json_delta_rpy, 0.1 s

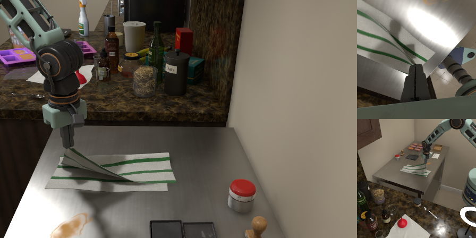R 373 -478 94, 0 0 -100, -100 4 0, 0. Camera -46 -1138 576, 70 55 -45, 64 -77 6

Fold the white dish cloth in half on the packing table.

{"arm": {"position": {"x": -9.2, "y": 5.6, "z": -3.5}}}
